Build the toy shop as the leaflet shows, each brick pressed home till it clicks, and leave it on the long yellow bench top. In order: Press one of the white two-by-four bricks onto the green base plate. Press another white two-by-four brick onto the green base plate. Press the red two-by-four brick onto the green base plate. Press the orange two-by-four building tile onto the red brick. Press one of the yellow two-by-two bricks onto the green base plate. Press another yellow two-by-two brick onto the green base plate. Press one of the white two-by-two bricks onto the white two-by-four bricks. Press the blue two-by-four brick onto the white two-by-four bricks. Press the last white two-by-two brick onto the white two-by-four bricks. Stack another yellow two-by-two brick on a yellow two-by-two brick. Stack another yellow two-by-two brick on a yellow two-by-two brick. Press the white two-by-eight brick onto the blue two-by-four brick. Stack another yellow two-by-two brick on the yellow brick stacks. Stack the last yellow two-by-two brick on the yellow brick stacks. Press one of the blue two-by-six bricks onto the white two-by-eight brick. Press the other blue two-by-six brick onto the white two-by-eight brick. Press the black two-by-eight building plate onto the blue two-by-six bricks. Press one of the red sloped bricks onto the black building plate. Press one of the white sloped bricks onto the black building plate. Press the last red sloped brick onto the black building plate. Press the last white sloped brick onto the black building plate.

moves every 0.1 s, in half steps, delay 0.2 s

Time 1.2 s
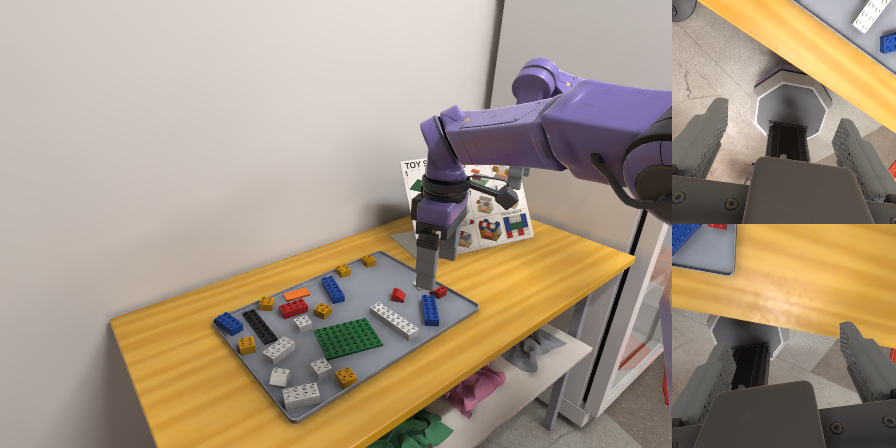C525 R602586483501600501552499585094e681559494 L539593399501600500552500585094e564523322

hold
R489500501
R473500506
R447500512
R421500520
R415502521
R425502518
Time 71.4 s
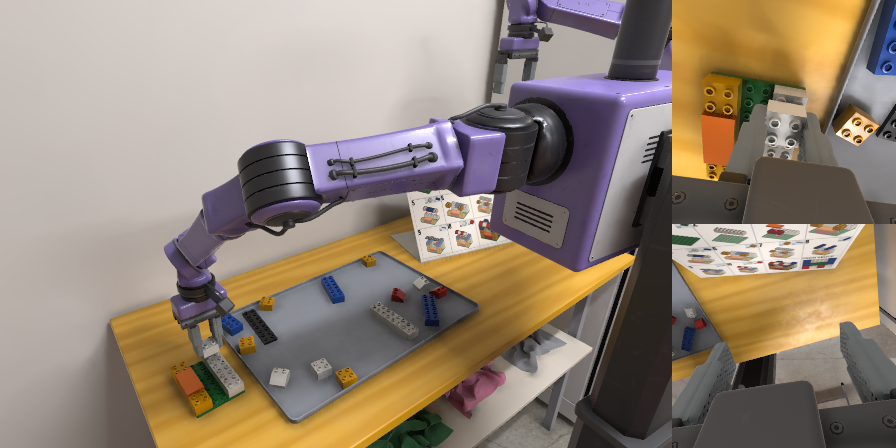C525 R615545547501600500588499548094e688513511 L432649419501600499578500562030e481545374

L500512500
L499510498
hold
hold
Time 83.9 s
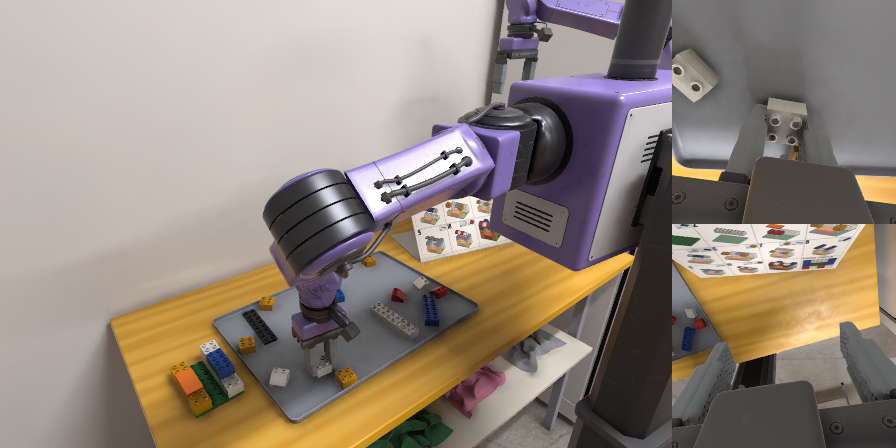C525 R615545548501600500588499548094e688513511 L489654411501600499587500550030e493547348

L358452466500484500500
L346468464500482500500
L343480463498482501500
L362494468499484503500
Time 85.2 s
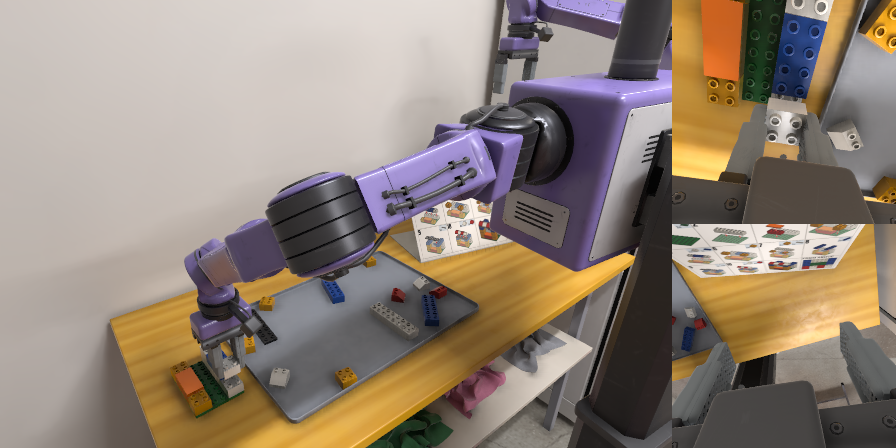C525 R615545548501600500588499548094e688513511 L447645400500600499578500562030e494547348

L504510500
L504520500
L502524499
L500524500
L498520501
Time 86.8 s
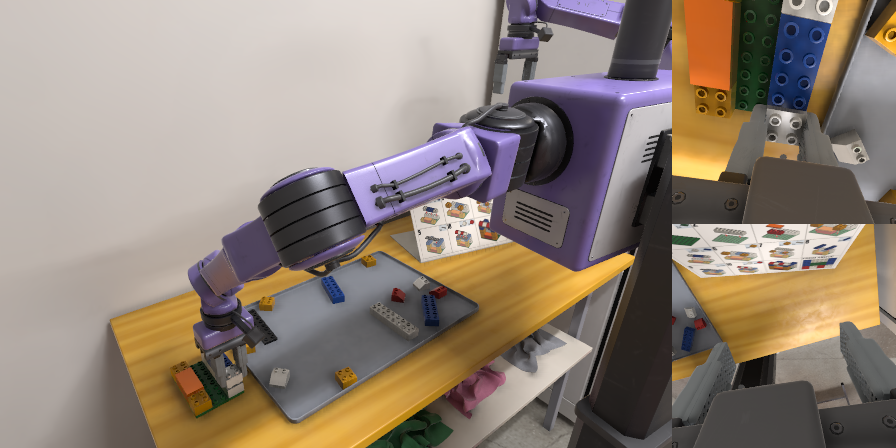C525 R615545548501600500588499548094e688513511 L447650400500600499578500562030e492547351

hold
L500504500
L500506500
hold
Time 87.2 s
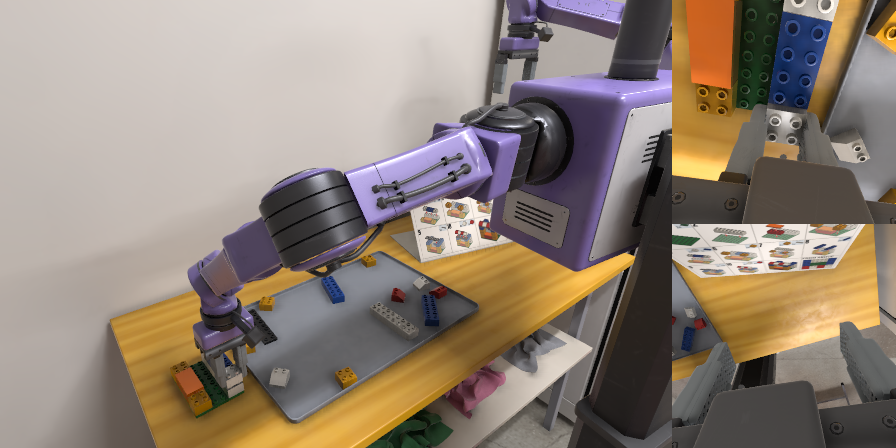C525 R615545548501600500588499548094e688513511 L447650400500600499578500562030e492547351

hold
hold
L500508500
L500514500
L500518500
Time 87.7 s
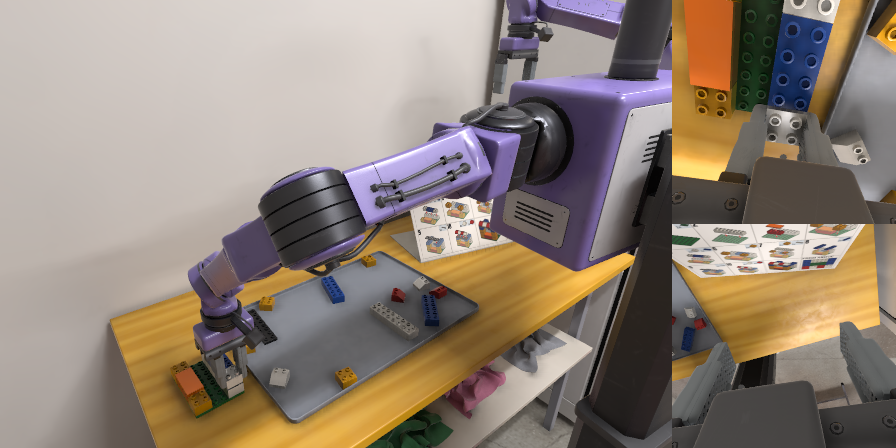C525 R615545548501600500588499548094e688513511 L447651400500600499578500562030e491547351

L500522500
hold
L500516500
L500510500
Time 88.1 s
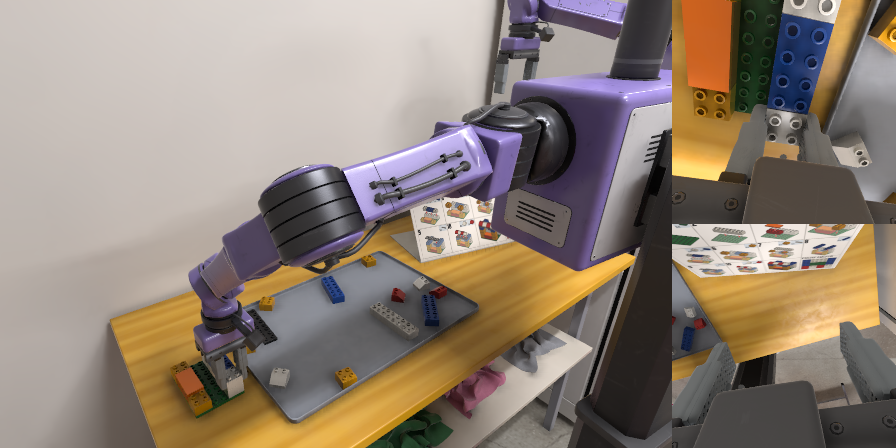C525 R616545547501600500588499548094e688513511 L447652400500600499578500562030e490546352

L500504500
L500502500
hold
hold
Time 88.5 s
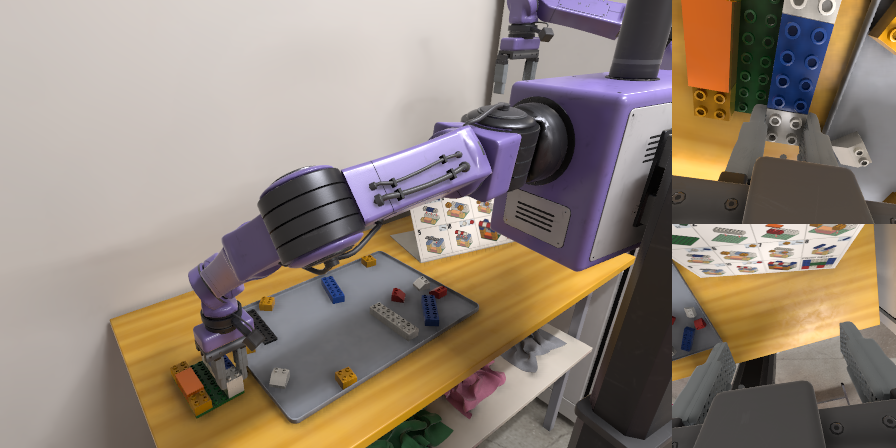C525 R615545548501600500588499548094e688513511 L447652400500600499578500562030e491547352

hold
L500500500
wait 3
L500500500500500500515
L500500500500500500510
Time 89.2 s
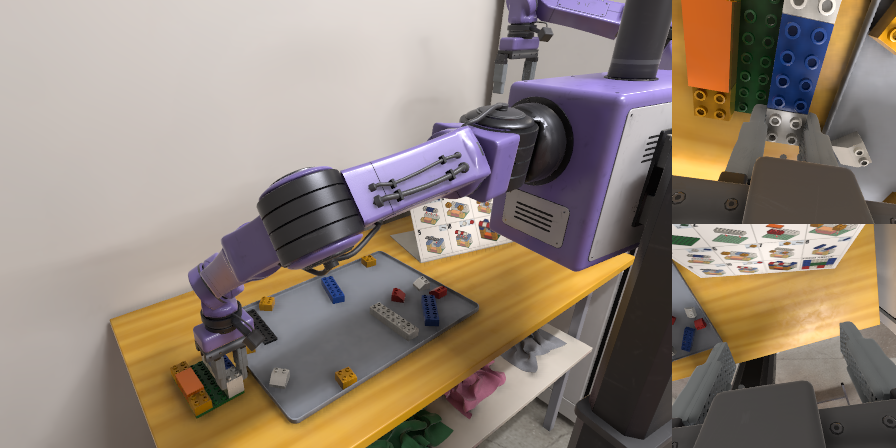C525 R615545548501600500588499548094e688513511 L447652400500600499578500562030e491547352

hold
hold
L501492502
L502472503
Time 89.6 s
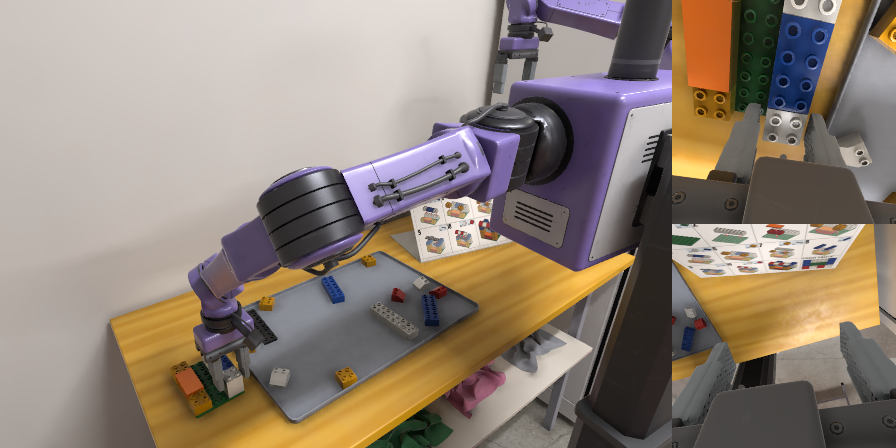C525 R615545548501600500588499548094e688513511 L447652400500600499578500562040e491547352

L511454519
L534450552500502500500
L558460589500504500500
L575478616499506498500
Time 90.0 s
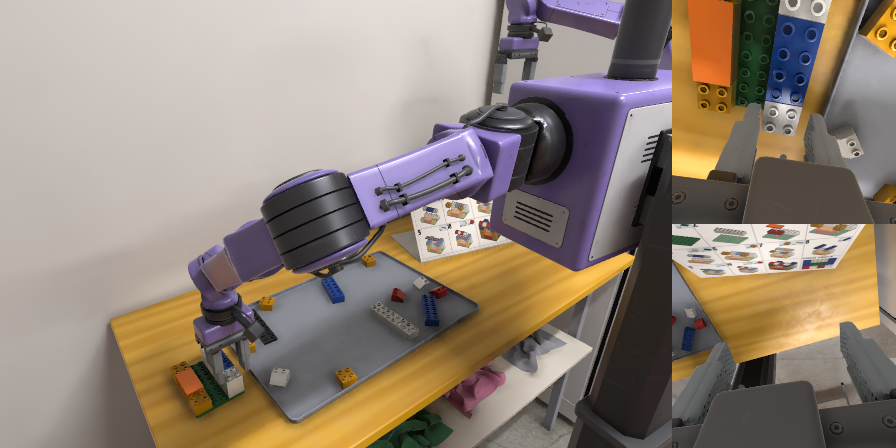C525 R615545547501600500588499548094e688513511 L449646403500600499579500562040e493547349

L583492630499506498500
L586500635499506498500
L586502635500506500505
L586502635502506499500
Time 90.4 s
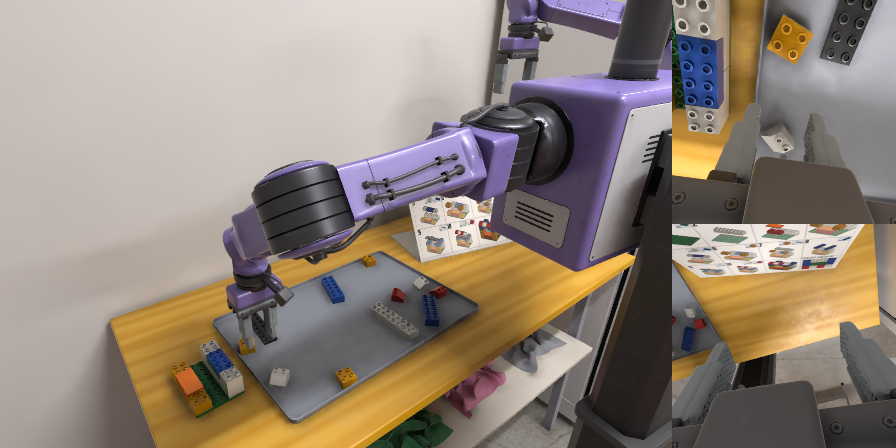C525 R615545548501600500588499548094e688513511 L462643424501600499581500559040e487545359

L586502635502506499497
L586502635502508499500
L586502635
L587502637502506499500e492500638
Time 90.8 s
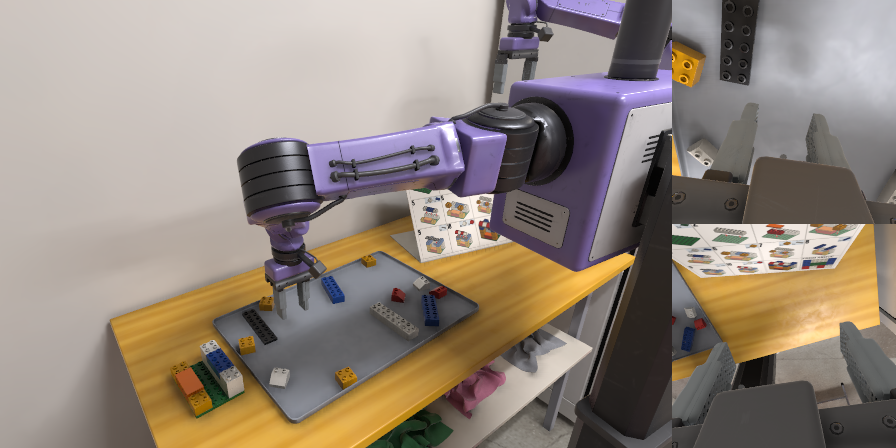C525 R615545547501600500588499548094e688513511 L476643447501600499583500556043e479544379

L585504636500506500500e504504643
L585504636502508499500e515508639
L584504634e528508641
L585502633502506499504e540514634
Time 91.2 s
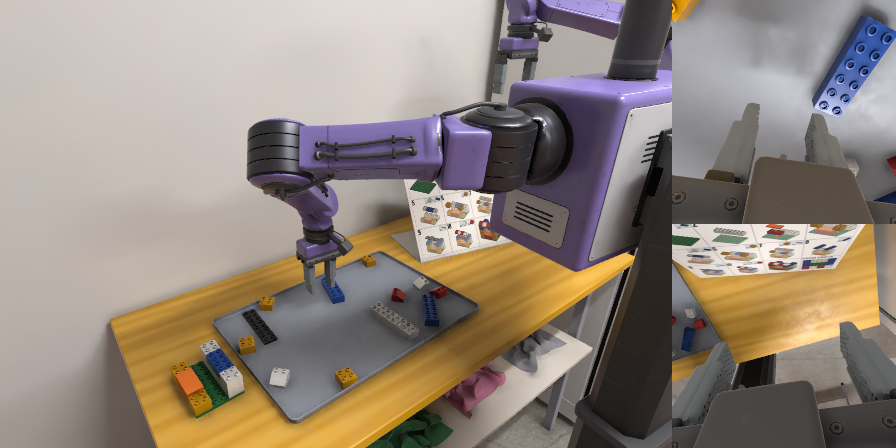C525 R615545548501600500588499548094e688513511 L490644470501600498585500553043e479544404

L586502635503506501500e551516634
L586504638501508502497e564524627
L585508636503508501500e574528621
L581510633502508499500e584536611
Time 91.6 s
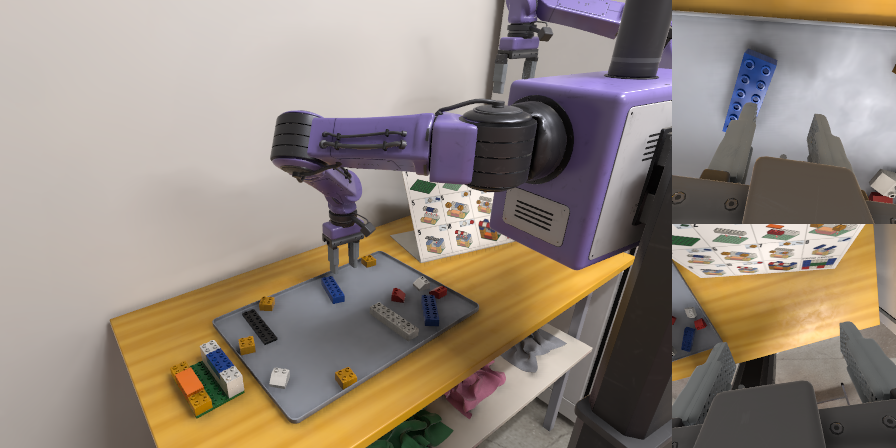C525 R615545548501600500588499548094e688513511 L505645493500600499587500550044e487546427

L574518617502506499500e587540595
L554528587e576544572
L533532553
L511524524
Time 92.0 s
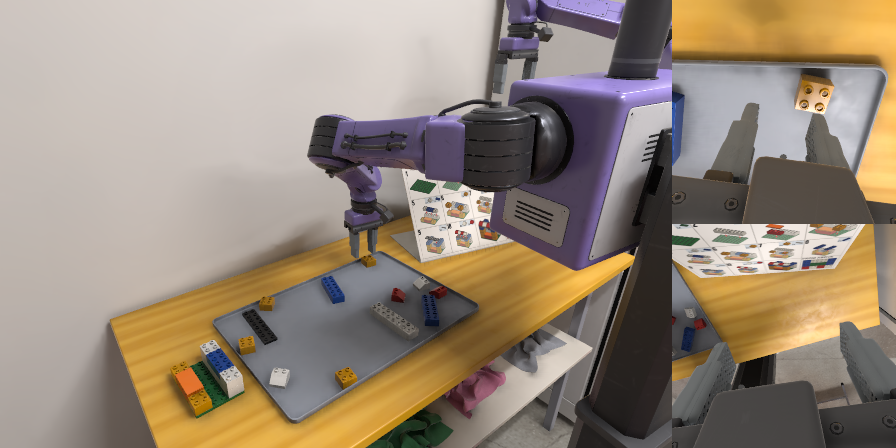C525 R615545548501600500588499548094e688513511 L518648514501600498588500547044e501553445

hold
hold
L497500499
hold
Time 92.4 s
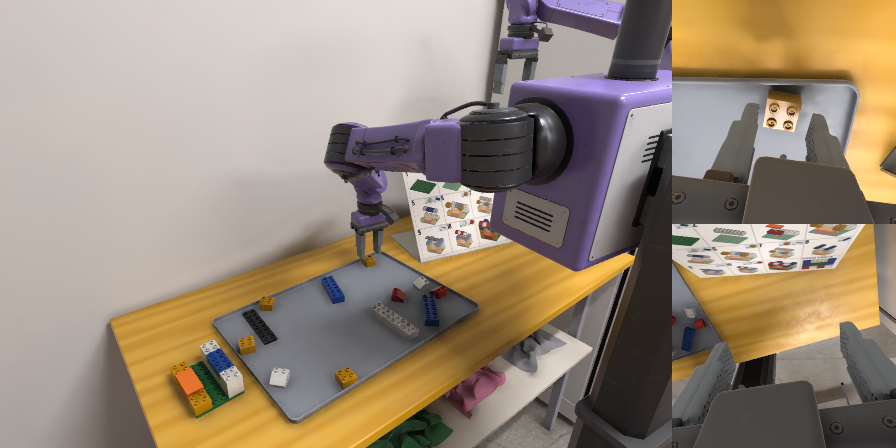C525 R615545548501600500588499548094e688513511 L520651517501600499589500547044e505556447

L500504500
L500518500
L499530498
L499534498500502500500
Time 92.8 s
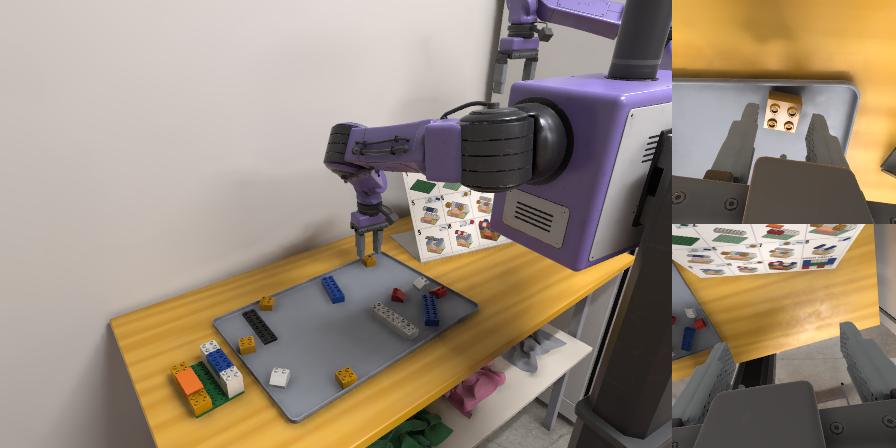C525 R615545548501600500588499548094e688513511 L520652517501600499589500547044e505556447

L499530498
hold
L500508500500500500460
L500502500500500500460
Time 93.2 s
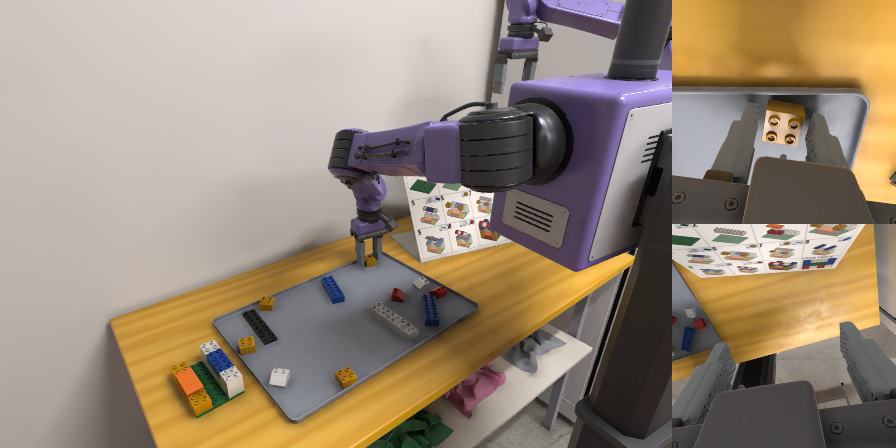C525 R615545548501600500588499548094e688513511 L519657517501600499589500546044e507559448

L500500500500500500490
L500500500500500500490
L500490500500500500490
L499468498
L487446485e462462478
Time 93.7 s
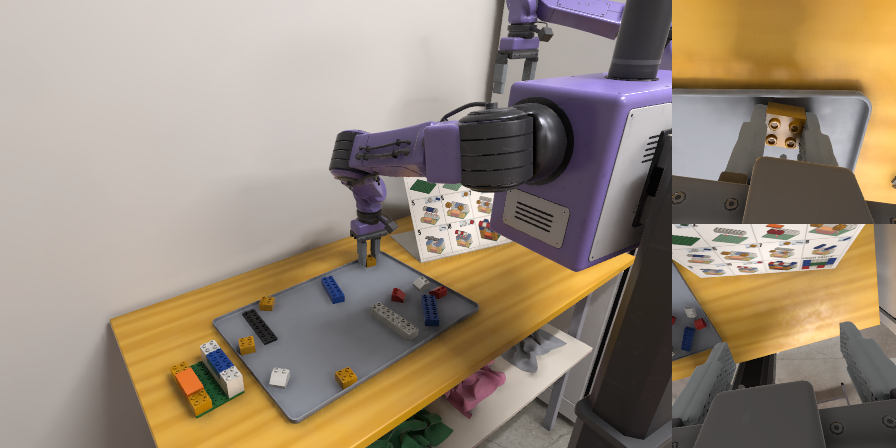C525 R615545548501600500588499548094e688513511 L520657517501600499589500546030e507559448

L454436452500498500500e431450447
L421446418500496500500e410450420
L395464392500494500500e406454400
L385480379499492498500e414466390
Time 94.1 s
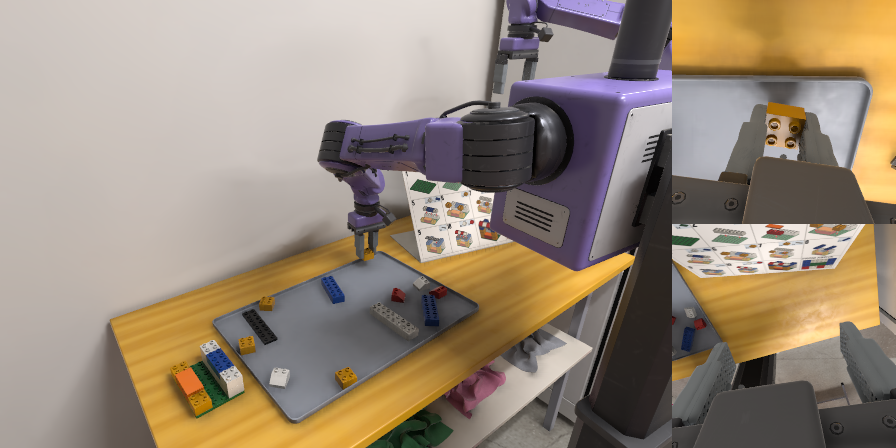C525 R616545548501600500588499548094e688513511 L516649513500600499589500546030e502554445

L381488377497492499500e426476383
L383492376497492499500e437484375
L383492376498494501500
L382492374498494501500
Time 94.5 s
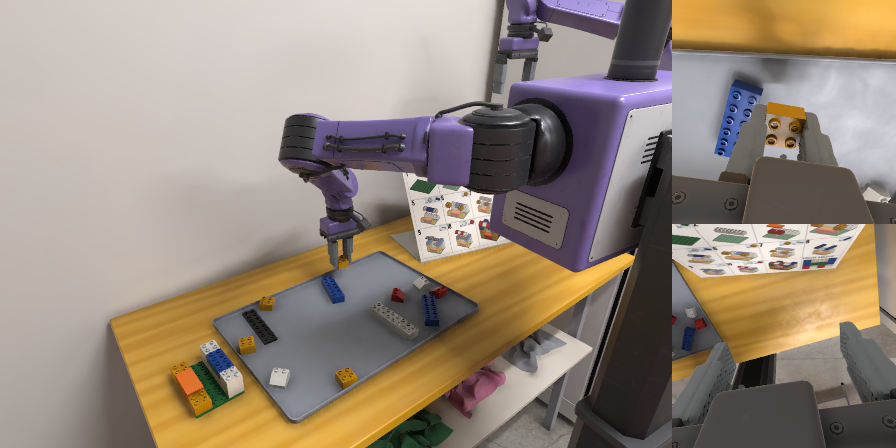C525 R615545547501600500588499548094e688513511 L494644491501600500586500550030e484547421

L382492374498494501500
L382492374497494499500e482494376
L385492375499494498500
L383492376500494500500
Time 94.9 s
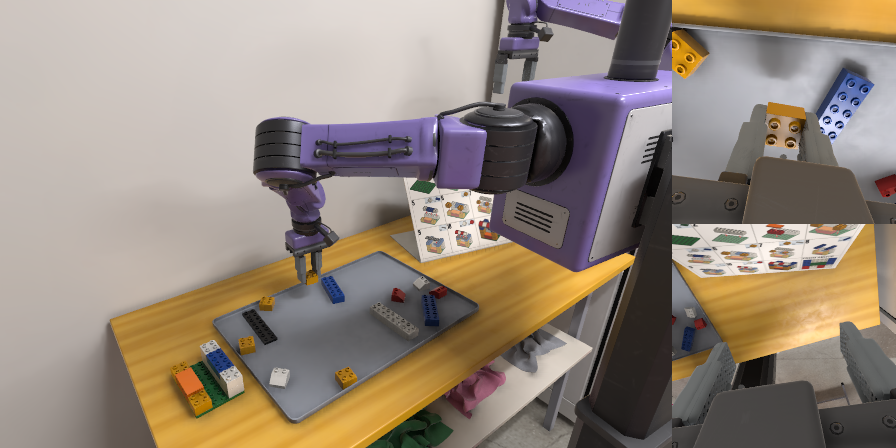C525 R615545547501600500588499548094e688513511 L475643469501600500585500553030e479544400

L381492377500492500500
L380494375498492501500
L382496374
L382494374498494501500
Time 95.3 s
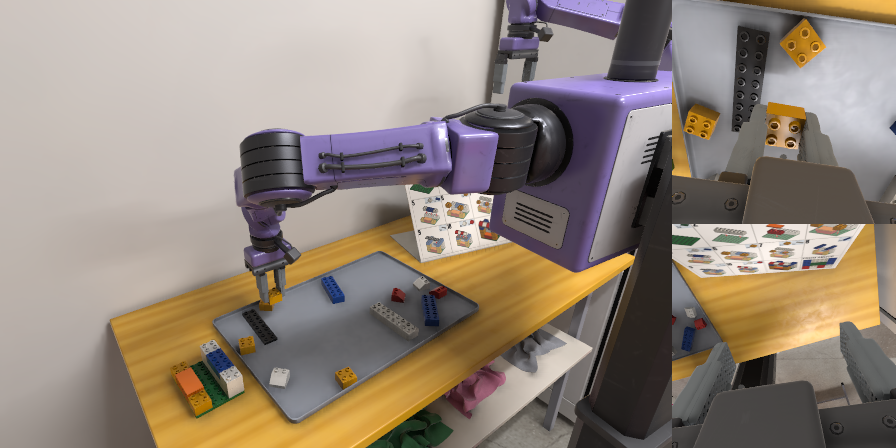C525 R615545547501600500588499548094e688513511 L455642448501600500582499557030e479544382

L381494377498494501500
L382494379498492501500
L385498379500492500500
L398506390
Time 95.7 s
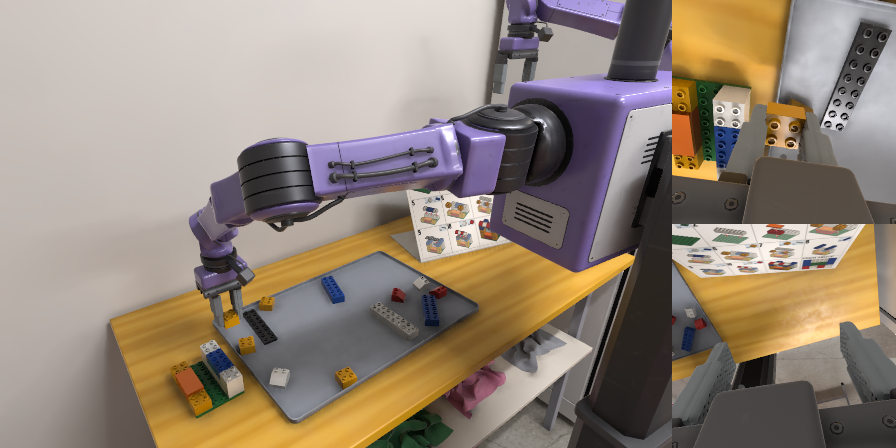C525 R615545547501600500588499548094e688513511 L435641427501600499580499560030e481544373

L422520416501496502500
L449526446499498503500
L474520475
hold
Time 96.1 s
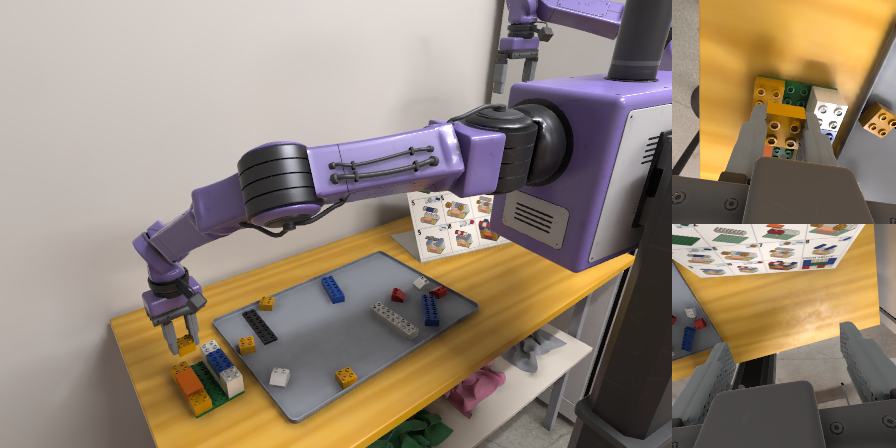C525 R615545547501600500588499548094e688513511 L420643411501600500578499562030e481546374

hold
hold
hold
L501514502
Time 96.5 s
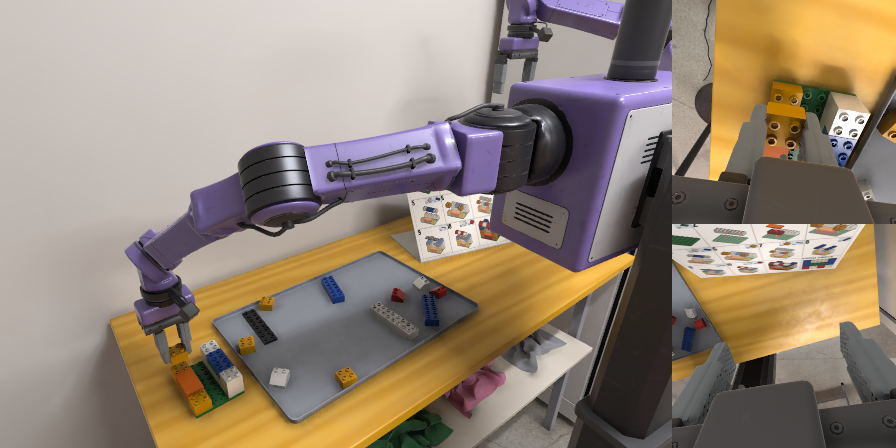C525 R615545548501600500588499548094e688513511 L419644410501600499578500562030e480546375

L499528503
L499534503
L501532502
L502522499
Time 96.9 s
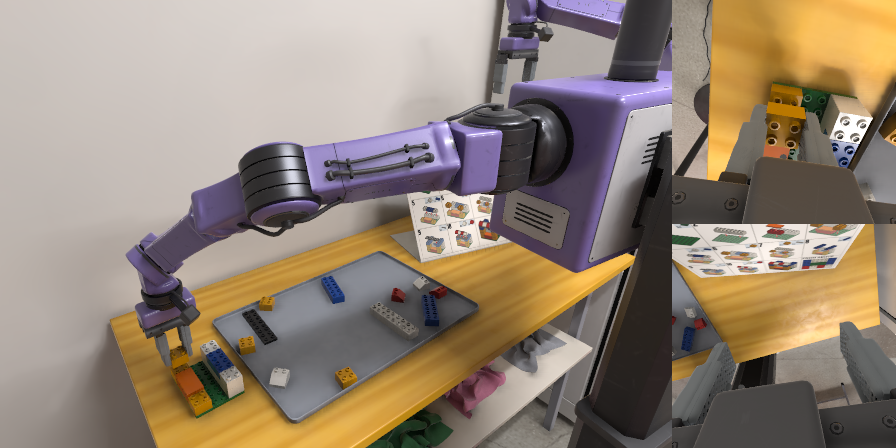C525 R615545547501600500588499548094e688513511 L419648410501600499578500562030e480547378

L503514501
L502506499
hold
hold
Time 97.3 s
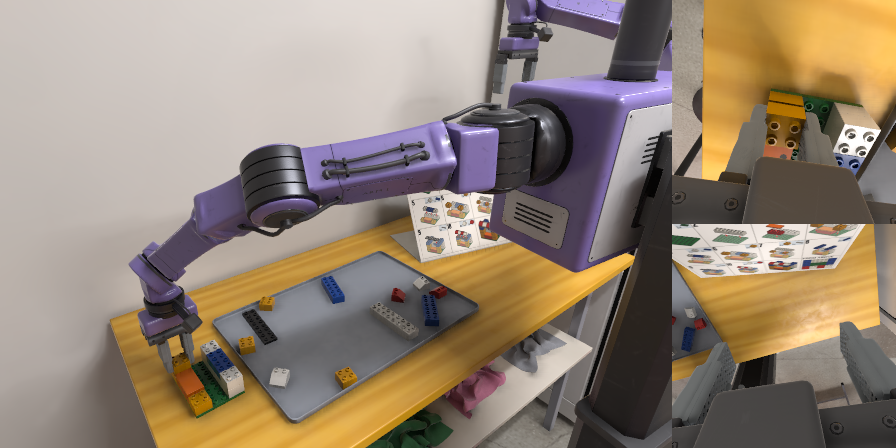C525 R615545547501600500588499548094e688513511 L419651410501600499578500562030e480548380

hold
L500508500
L500514500
L501518502
L501522502
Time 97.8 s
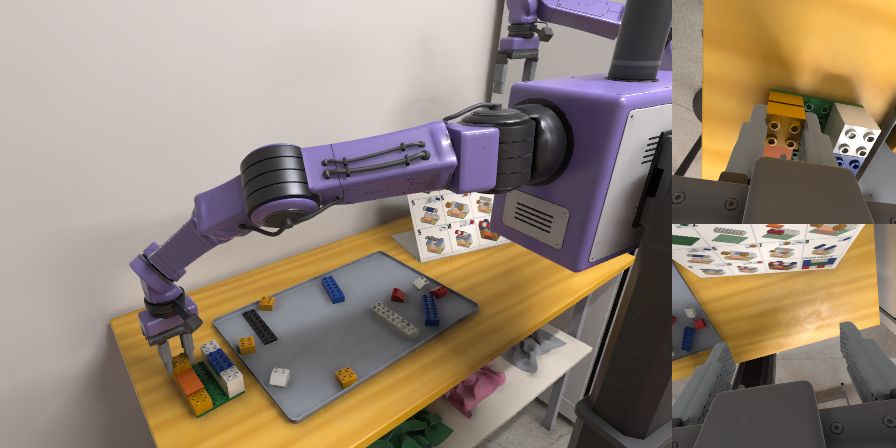C525 R616545547501600500588499548094e688513511 L419651410500600499578500562030e480548380

hold
hold
L500510500
L500502500
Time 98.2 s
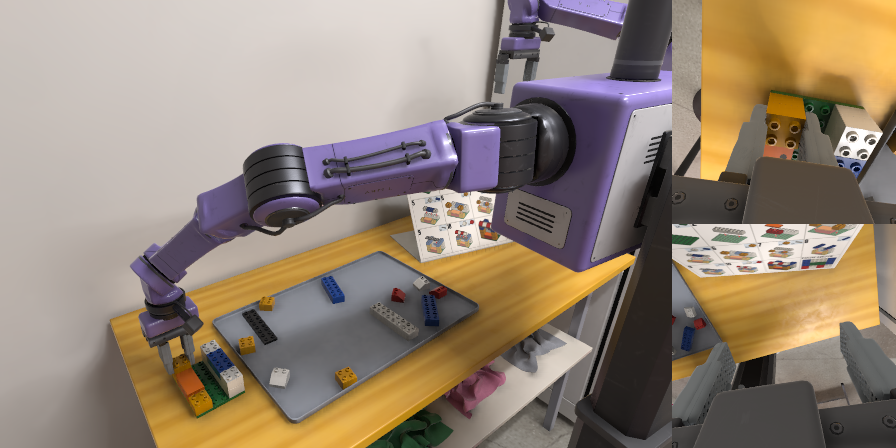C525 R616545547501600500588499548094e688513511 L419652410500600499578500562030e479549381

hold
hold
hold
hold
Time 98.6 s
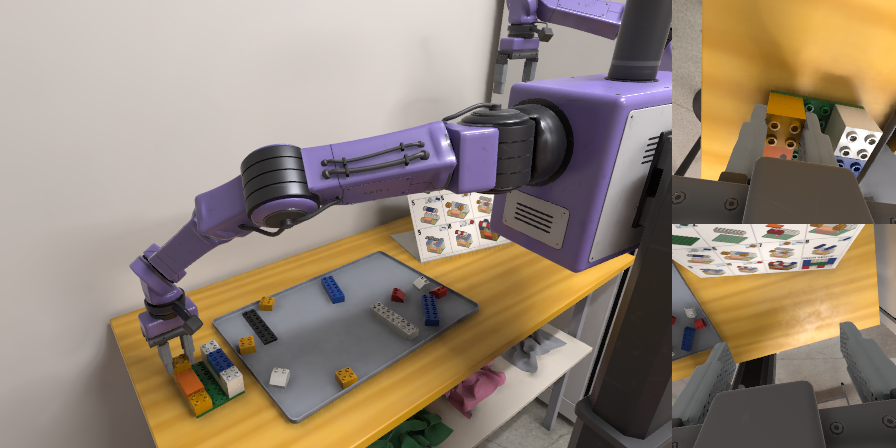C525 R615545547501600500588499548094e688513511 L419652410500600499578500562030e480549380

L501500502500500500514
L501500502500500500510
hold
hold
L502488499
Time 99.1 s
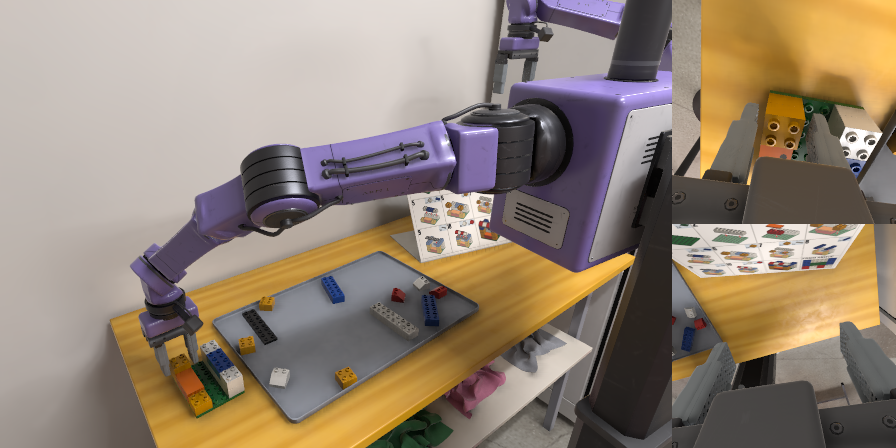C525 R615545548501600500588499548094e688513511 L419652410500600499578500562040e480548380

L503466501
L529452498500502500500
L572450493499504498500
L617462491499506498500e541488375
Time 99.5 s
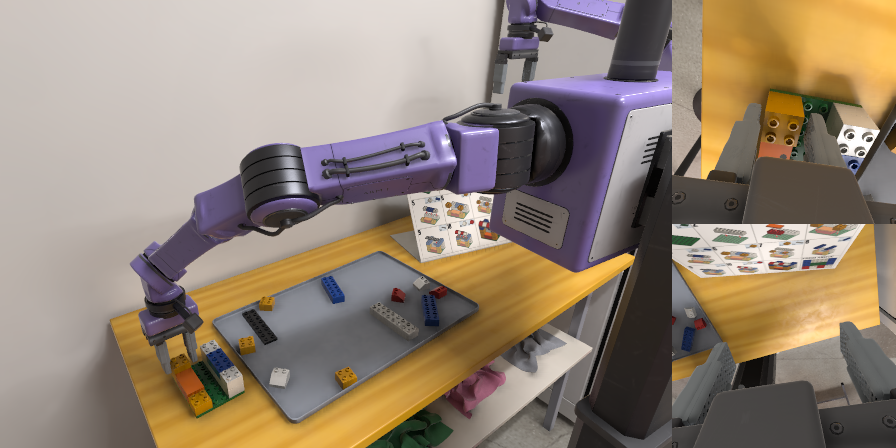C525 R615545548501600500588499548094e688513511 L419649410500600499578500562040e480546377

L646478490500508500500e550498374
L656492491502510499500e554498393
L658502490500510500500
L658506490501510497505
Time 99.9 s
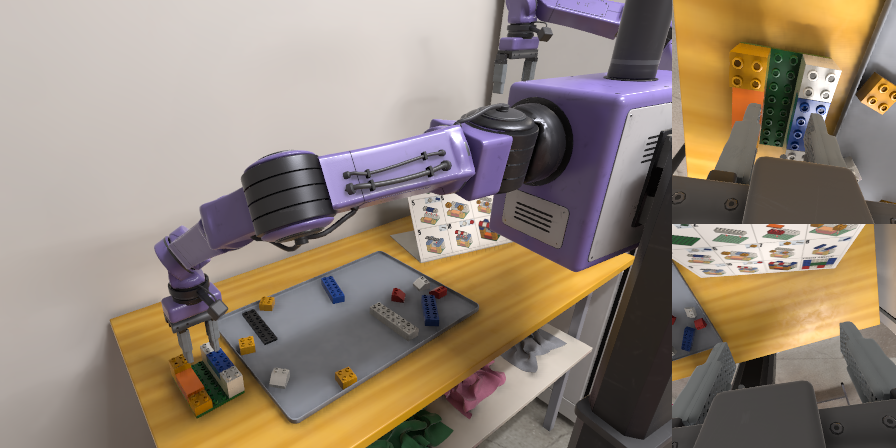C525 R615545547501600500588499548094e688513511 L438643409500600499581500559040e488545356

L660510487499510498500
L662510486501510497497
L661510484499510498500
L658512486501510497500
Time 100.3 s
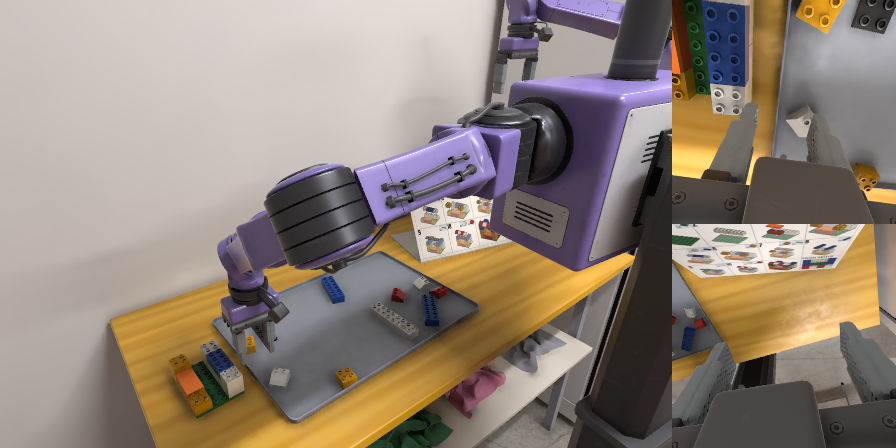C525 R615545548502600500588499548094e688513511 L465644407500600499584501554043e497544344

L653518486499510498500
L632526489501508497500
L595534492
L554534494
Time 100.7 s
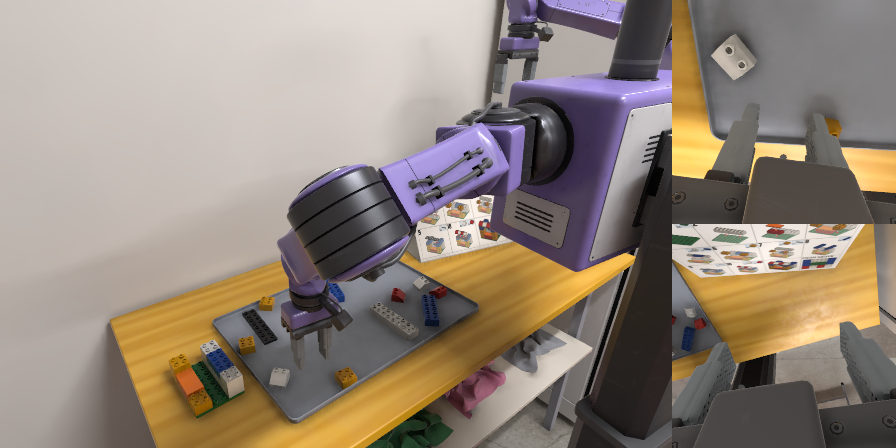C525 R615545547501600500588499548094e688513511 L491646405500600499587501549043e501543340

hold
L507510500500500500500
hold
hold
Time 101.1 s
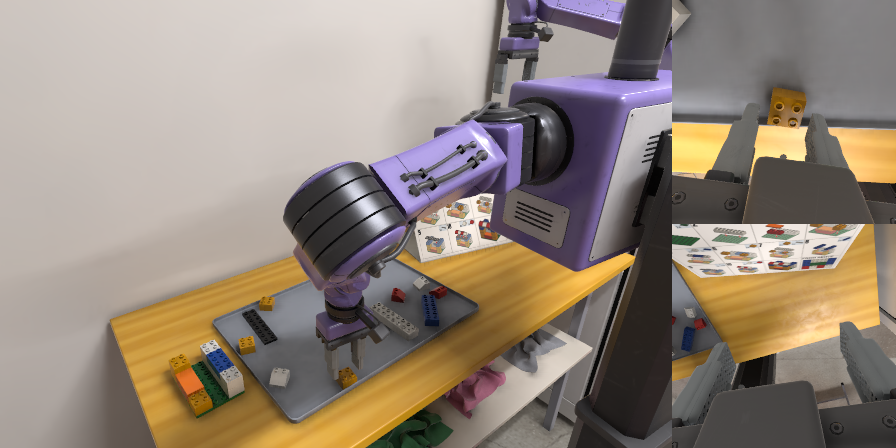C525 R615545548501600500588499548094e688513511 L501651404501600499588500548043e499543342

hold
L501510502
L502522503500502500500
L502528503
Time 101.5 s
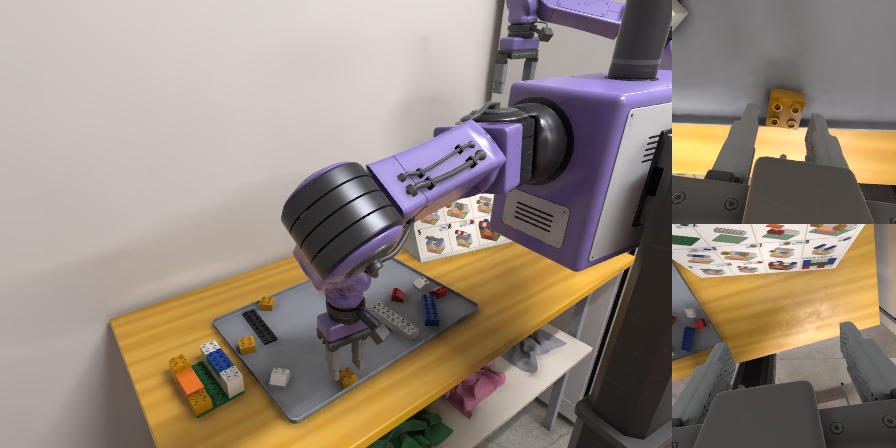C525 R615545548501600500588499548094e688513511 L501651404500600499588500548043e499543342

L501526502
L500516500
L500508500500500500460
L500500500500500500460
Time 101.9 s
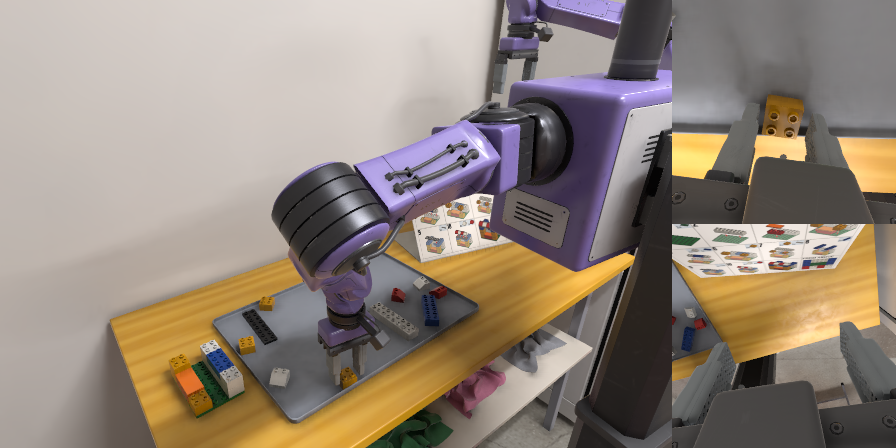C525 R615545548501600500588499548094e688513511 L501655405500600499588500548043e496544346

L500500500500500500469
hold
L500496500
L500476500
L492454498
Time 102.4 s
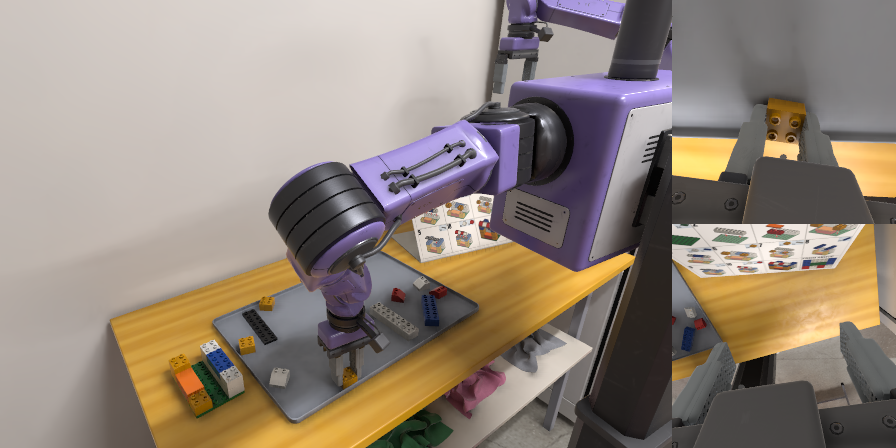C525 R615545548501600500588499548094e688513511 L501656405500600499588500548030e495544346

L457438490500496500500
L416438481500494500500
L377450474500490500500
L354466471500488500500
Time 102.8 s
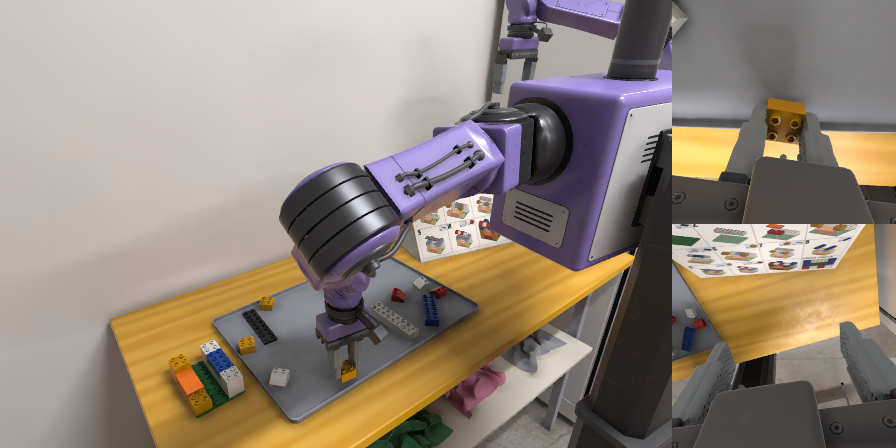C525 R615545548501600500588499548094e688513511 L497648404500600499588500548030e502542339

L344476469500488500500
L341480469500488500500
L341482469500488500500
L343484468499488503500
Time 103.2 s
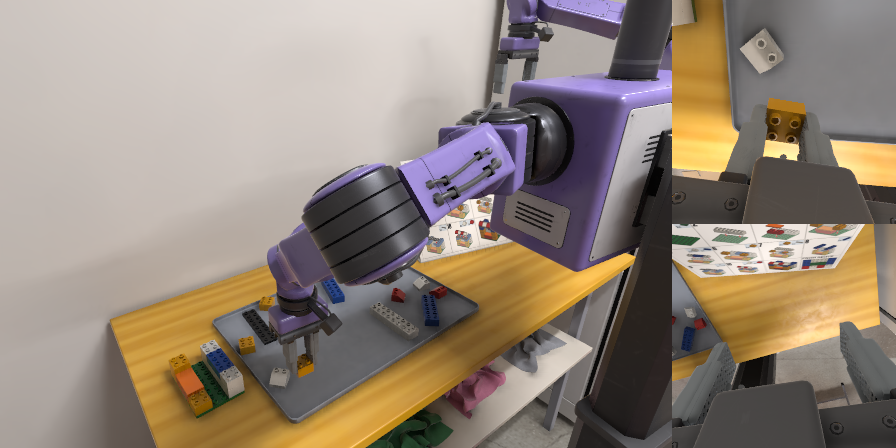C525 R615545548501600500588499548094e688513511 L474642399501600499584499554030e503542338

L346490468499488503500
L354496471499488503500
L385510476
L421522483
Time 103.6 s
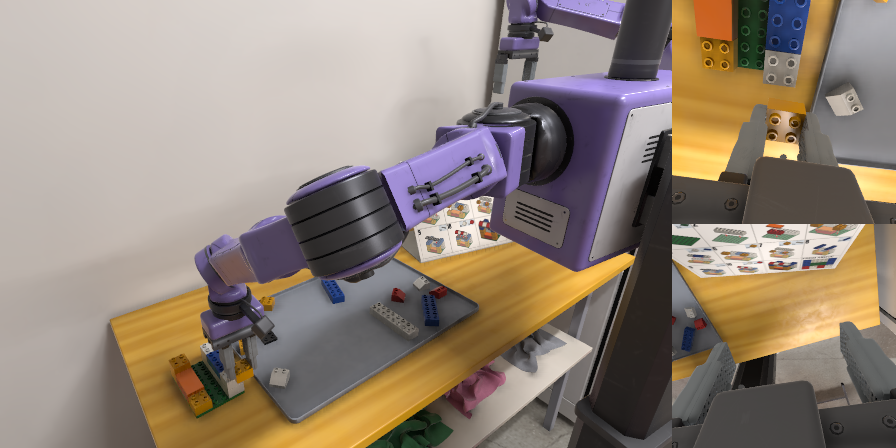C525 R615545547501600500588499548094e688513511 L447640393501600499580499560030e496544345

L462524490
hold
hold
hold
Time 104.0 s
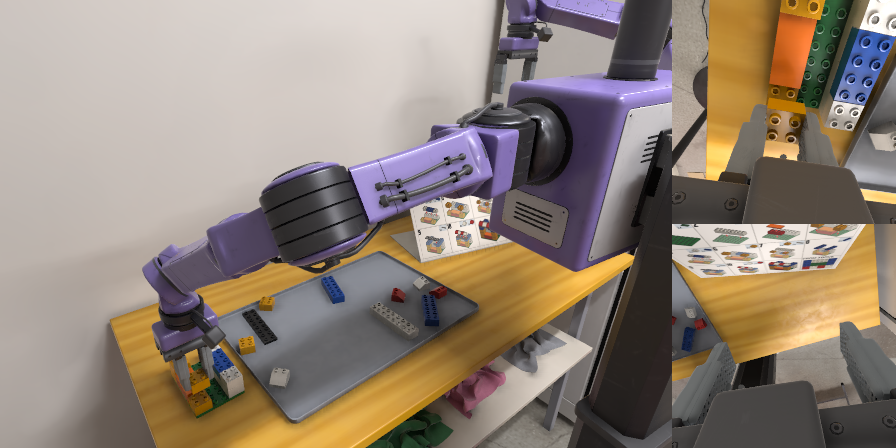C525 R615545548501600500588499548094e688513511 L434643391501600499579500562030e492545351

hold
L502514499
L503526501
L503532501
